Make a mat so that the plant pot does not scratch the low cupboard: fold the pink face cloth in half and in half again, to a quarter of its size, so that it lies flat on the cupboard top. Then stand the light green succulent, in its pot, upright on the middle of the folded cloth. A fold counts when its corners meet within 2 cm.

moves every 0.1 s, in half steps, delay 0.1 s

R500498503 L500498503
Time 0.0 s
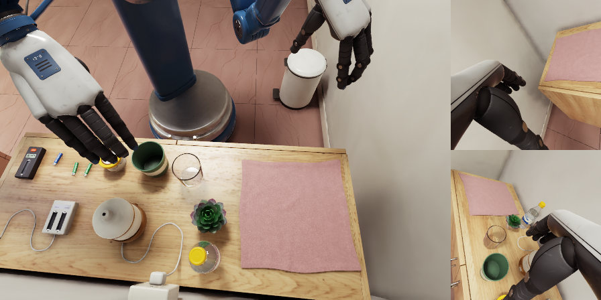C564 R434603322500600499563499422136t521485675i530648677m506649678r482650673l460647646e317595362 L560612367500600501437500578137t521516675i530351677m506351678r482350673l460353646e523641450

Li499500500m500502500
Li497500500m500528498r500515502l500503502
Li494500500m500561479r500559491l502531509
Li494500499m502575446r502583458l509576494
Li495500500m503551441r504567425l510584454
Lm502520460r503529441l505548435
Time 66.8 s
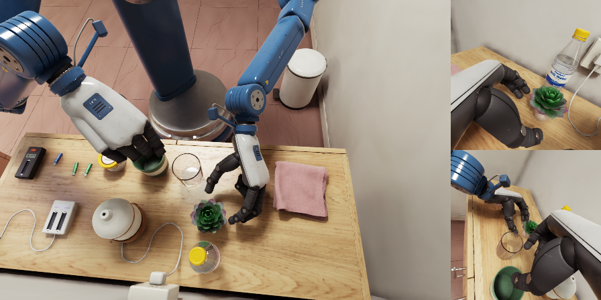C564 R449621319506600506573500431038t521526676i522607678m509562606r486557594l470556585e335622367 L493656286444567452435501576084t521486677i533381678m508381678r486443594l469444585e557609439

L469506477e458504471
L471506478e459504473
L476504481e466502477
L483502488e473500481
L493498496e485500490
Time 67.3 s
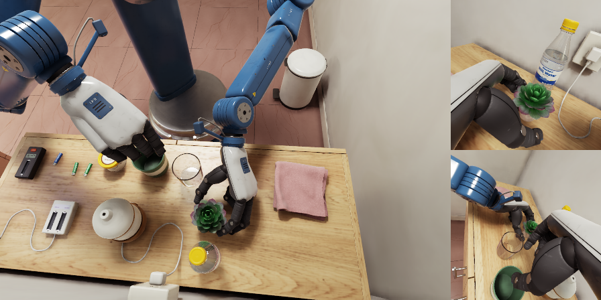C564 R449621319506600506573500431038t521526676i522607678m509562606r486557594l470556585e335622367 L486658280444568452435501576084t522486677i533381678m508381678r486443594l469444585e550610434

L497496503499498501500e490500493
Le493502496
L500496503t500499500i500501500m500502500
Lt500495500i500504500m500505500
Lt500492500i500508500m500508500
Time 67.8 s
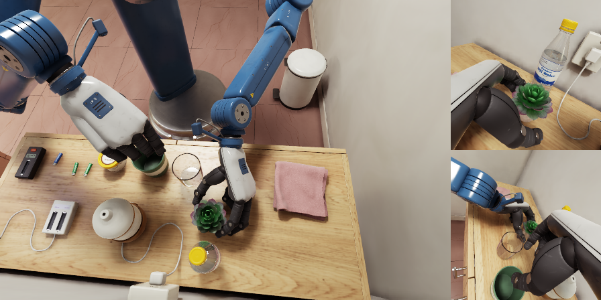C564 R449621319506600506573500431038t521526676i522607678m509562606r486557594l470556585e335623368 L486658280444567451434501575080t522485677i533383678m508383678r486443594l469444585e549610434

Lt500490500i500510500m501510500
Lt500489500i500511500m501511500
Lt500490500i500498500m500511500
Lt500490500m500510500
Lt500490500m500499500
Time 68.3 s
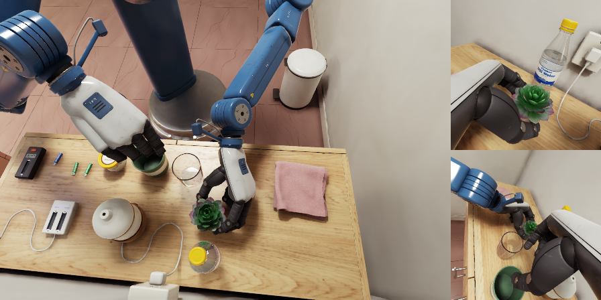C564 R449621319506600506573500431038t521526676i522607678m509562606r486557594l470556585e335623368 L486658280444567451434501575054t522469677i533389678m509399679r486443594l469444585e549610434

Lt500500499i500503499m500502499
Lt500496498i500507499m500506498r500500497l501500498
Lt500492498i500509499m499511497r500500496l501499496
Lt501487498i500507500r500500496
Lt501486498i500505500m500509498r500500496l501499496
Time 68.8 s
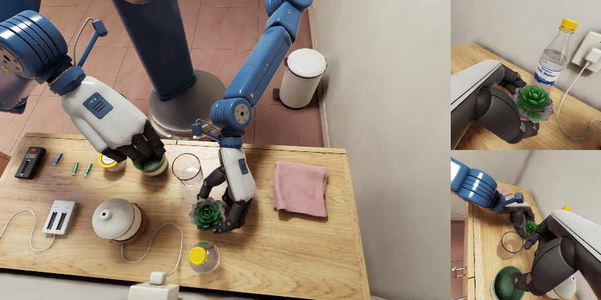C564 R449621319506600506573500431038t521526676i522607678m509562606r486557594l470556585e335623368 L486658280444567451434501575049t522468676i533396677m509400678r486443590l470444581e549610434

Li500504500m500510498r500500496l501499497
Lt501486497r500499496l501499497
Lr500499496l500499497
hold
Lr499499496l500499497
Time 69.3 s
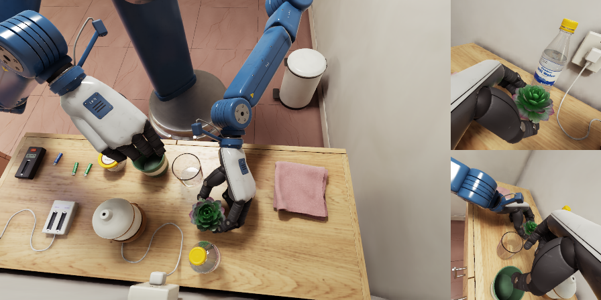C564 R449621319506600506573500431038t521526676i522607678m509562606r486557594l470556585e335623367 L486658280444567451434501575048t522468676i533397678m509400678r486442584l470442576e549610434

L501488504
L503478506r500499497l500499497
L507466507
L513458513r500498498
L520452520e530476505
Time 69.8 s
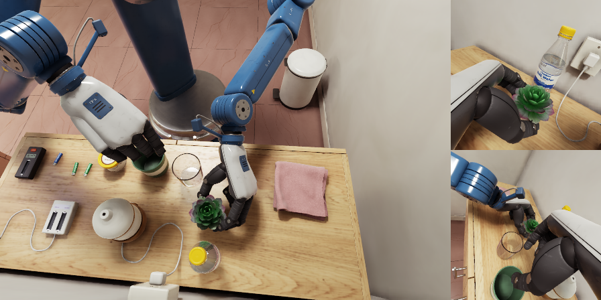C564 R449621319506600506573500431038t521526676i522607678m509562606r486557594l470556585e335623368 L487653281445567451434501575048t522468676i533397678m509400678r486441580l469441573e552609435

L528452526e537476509
L525460523e531478506
L521474519
L510484510
hold
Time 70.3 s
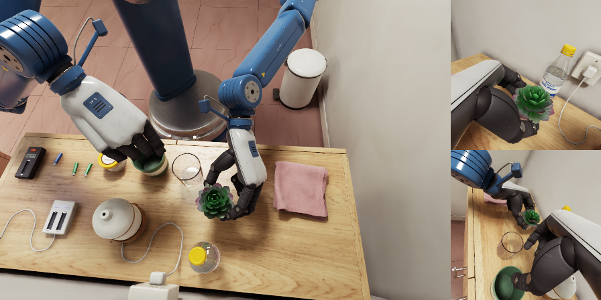C564 R449621319506600506573500431038t521526676i522607678m509562606r486557594l470556585e335623368 L492645286445567450434501575048t522468676i533397678m509400678r486440580l469441573e560605438

hold
hold
L523494509500498500500
L548492515500494500500
L575490519500490500500e529498524
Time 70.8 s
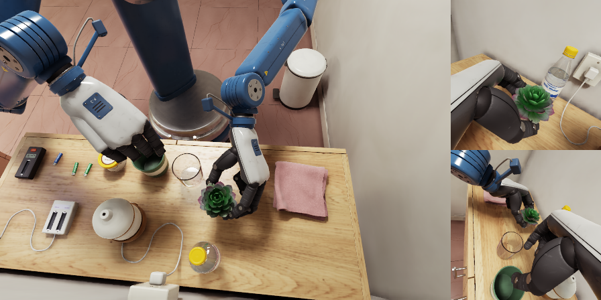C564 R449621319506600506573500431038t521526676i522607678m509562606r486557594l470556585e335623367 L497644287446567450433501574048t522468676i533397678m509400678r486440580l469441573e562605440

L590490521500486500500e535496530
L599490521500486500500e538494533
L600492523500486500500e536496534
L597492523500486500500e533496534
L594498525500486500500e531498534
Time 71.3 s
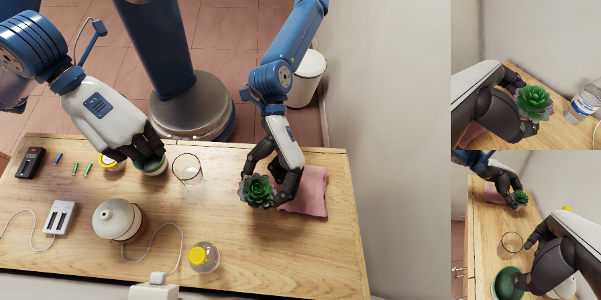C564 R449621319506600506573500431038t521526676i522607678m509562606r486557594l470556585e335623368 L522642292453567443424501565048t522468676i533397678m509400678r486440580l469441573e572604450

L590506527500486500500e526502533
L584512527500488500500e522506534
L579516527500488500500e518508530
L572518525500488500500e514508528
L552522519500492500500e507510518
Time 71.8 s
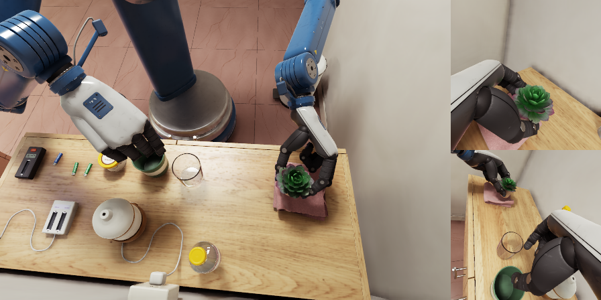C564 R449621319506600506573500431038t521526676i522607678m509562606r486557594l470556585e335623368 L545646298459567438417501555048t522468676i533397678m509400678r486440580l469441573e579606460

L534522512500494500500e500510511
L515524507e493512501
L504524504e490512498
L500522503e489512497
L500516503e490510496
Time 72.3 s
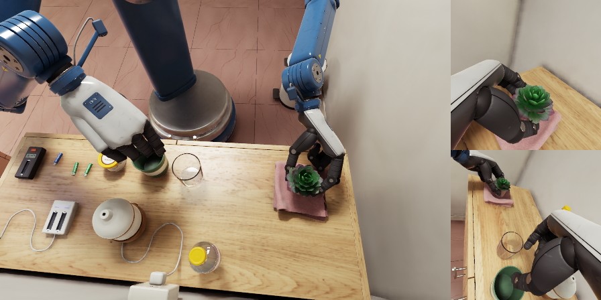C564 R449621319506600506573500431038t521526676i522607678m509562606r486557594l470556585e335623368 L549653299461567437415500553048t522468676i533397678m509400678r486440580l469441573e578609462

Le493504496
hold
hold
hold
L500500503t501493499i500502500m500505499
Lt500501500i500501500m500501500
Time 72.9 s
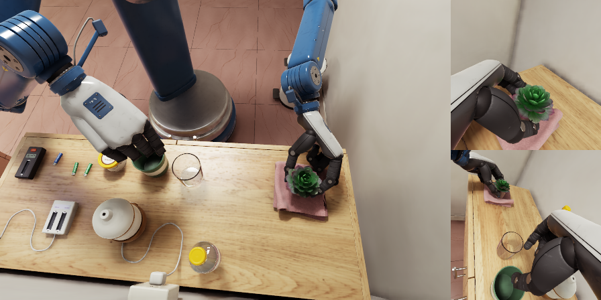C564 R449621319506600506573500431038t521526676i522607678m509562606r486557594l470556585e335622368 L549654299461567437415501553048t522468676i533397678m509400678r486440580l469441573e578609462

Li500499500m500499500
hold
Lt499500500i500498500m500499500
Lt500501500i500498500m500499500
Lt500505500i500495500m500495500r500500501l500500501
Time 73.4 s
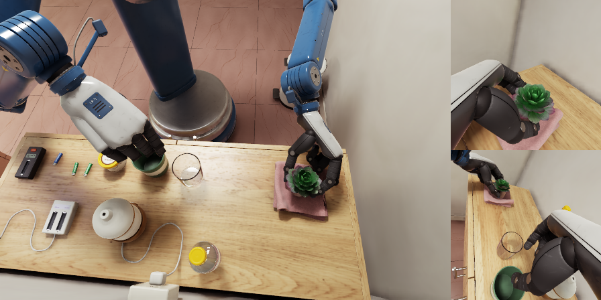C564 R449621319506600506573500431038t521526676i522607678m509562606r486557594l470556585e335622368 L549655299461567437415501553052t522470677i533395678m509399679r486440580l469441573e578609462

Lt500508500i500492500m500490499r500503504l500500504
Lt500510500i500489500m500488499r500502509l501503507
Lt500511500i500489500m500488499r500501506l500502504
Lt500509500i500492500m500492500r500500503l501503505
Li500497500r500500503l501502504
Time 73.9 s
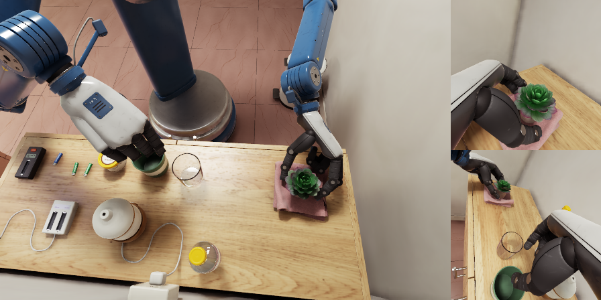C564 R449621319506600506573500431038t521526676i522607678m509562606r486557594l470556585e335622368 L549654299461567437415501553082t522484677i533380678m509382678r486442588l469443579e578609462

Ll501502504
Li500502500r500500503l501500503
L503494509r500500503
L510492519r500500503
L518488530
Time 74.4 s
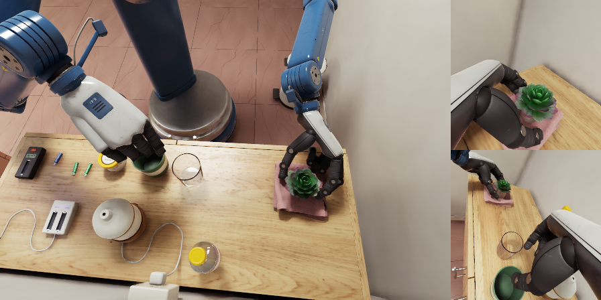C564 R449621319506600506573500431038t521526676i522607678m509562606r486557594l470556585e335622368 L550654301461567437415501553084t522486677i533381678m509381678r486443593l470445584e579609464

L525486540e525492531
L529480547e532486539
L530472551e535482542
L530458549e535476542
L530444549e536468540
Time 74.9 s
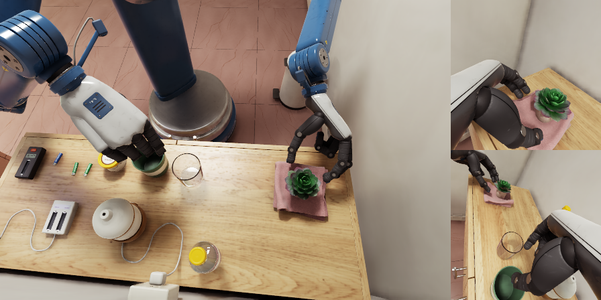C564 R449621319506600506573500431038t521526676i522607678m509562606r486557594l470556585e335623368 L557648312462567437415501553084t522486677i533381678m509381678r486443594l470445584e587606475

L529434547e536462537
L528430546e538458536
L525438540e532460530
L519452531e522470523
L511468520e513480513
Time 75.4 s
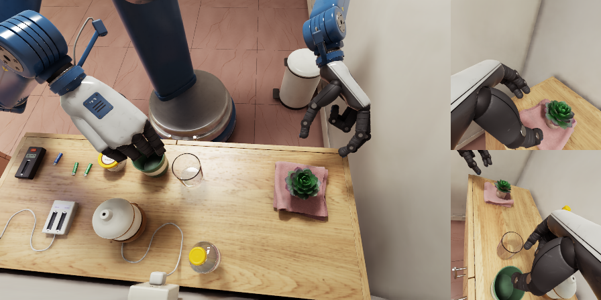C564 R449621319506600506573500431038t521526676i522607678m509562606r486557594l470556585e335623368 L564632323462567437415501553084t522486677i533381678m509381678r486443594l470445584e595597485

L504484510e506490503
Le501496499
hold
hold
hold
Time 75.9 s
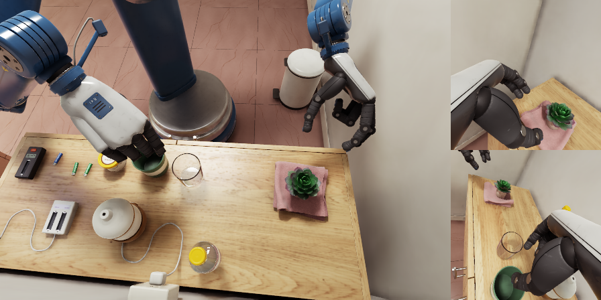C564 R449621319506600506573500431038t521526676i522607678m509562606r486557594l470556585e335622368 L565631324461567437415501553084t522486677i533381678m509381678r486443594l470445584e596596486

hold
hold
hold
hold
hold
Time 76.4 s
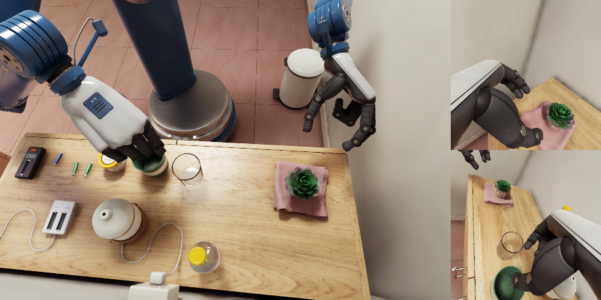C564 R449621319506600506573500431038t521526676i522607678m509562606r486557594l470556585e335623368 L565631324461567437415501553084t522486677i533381678m509381678r486443594l470445584e596596486

done
